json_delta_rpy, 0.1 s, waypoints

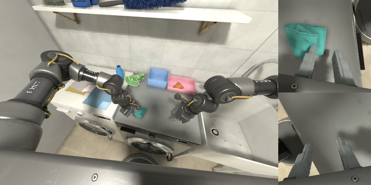R 397 -180 426, 15 31 -94, 90 -43 0, 44. L 427 65 360, 6 -32 -95, -82 52 -22, 29. Base. Head 5 50. Camera 127 6 947, 64 6 -77, 9 -100 0

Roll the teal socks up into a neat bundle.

{"right": {"position": {"x": -0.3, "y": -0.3, "z": 0.1}, "rotation": {"roll": -0.1, "pitch": 0.1, "yaw": -0.4}}, "left": {"position": {"x": 9.5, "y": 15.9, "z": 24.7}, "rotation": {"roll": 1.6, "pitch": 6.1, "yaw": 6.0}, "grip": 0.34}, "head": {"pan": -0.3, "tilt": 0.1}}
